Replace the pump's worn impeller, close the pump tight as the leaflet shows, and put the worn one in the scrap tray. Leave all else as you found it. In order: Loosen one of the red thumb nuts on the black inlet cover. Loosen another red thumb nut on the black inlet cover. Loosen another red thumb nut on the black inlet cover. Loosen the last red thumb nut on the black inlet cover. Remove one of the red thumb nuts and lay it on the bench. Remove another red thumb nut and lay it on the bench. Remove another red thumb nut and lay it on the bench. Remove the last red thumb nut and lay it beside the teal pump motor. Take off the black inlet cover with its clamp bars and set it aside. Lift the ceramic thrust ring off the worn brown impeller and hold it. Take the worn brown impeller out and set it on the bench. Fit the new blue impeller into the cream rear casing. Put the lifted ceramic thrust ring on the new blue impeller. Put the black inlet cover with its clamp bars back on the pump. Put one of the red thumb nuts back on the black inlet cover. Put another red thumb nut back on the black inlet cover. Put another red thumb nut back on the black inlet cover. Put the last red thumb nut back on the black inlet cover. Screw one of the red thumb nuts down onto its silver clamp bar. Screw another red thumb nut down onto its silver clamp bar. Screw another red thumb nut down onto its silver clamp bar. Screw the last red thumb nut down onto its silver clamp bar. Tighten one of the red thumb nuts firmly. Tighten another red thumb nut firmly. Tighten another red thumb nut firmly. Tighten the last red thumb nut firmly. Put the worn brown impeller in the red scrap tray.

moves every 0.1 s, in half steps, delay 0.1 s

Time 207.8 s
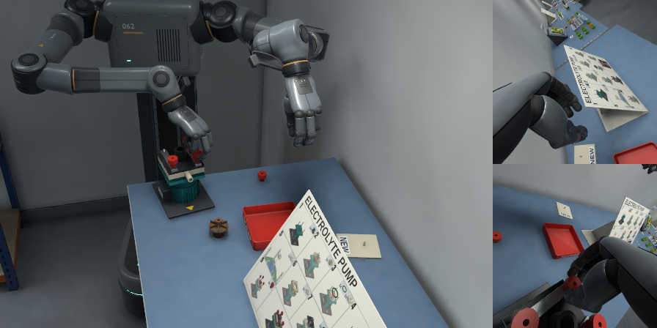C535 R469720576500600500572500431019t515529623i525563624m506565624r486543556e360674597 L530674524500600500466500594025t517474624i525433624m506433624r487459566e548662627

hold
R501502504500502502500
hold
hold
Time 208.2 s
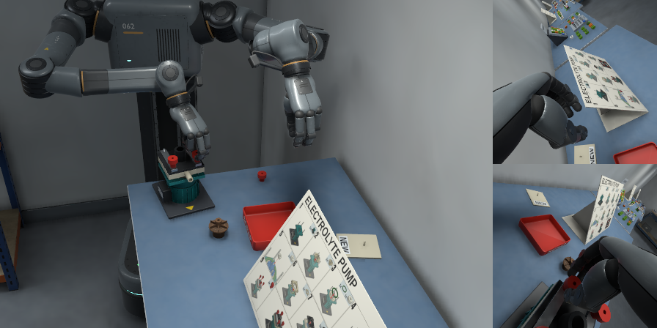C535 R469720575501600500556499417019t516529623i525564624m506565624r486543556e363676597 L530674524500600500466500594025t517474624i525433624m506433624r487459566e548662627

R500500502500500500500t504512497m500492497
hold
hold
hold
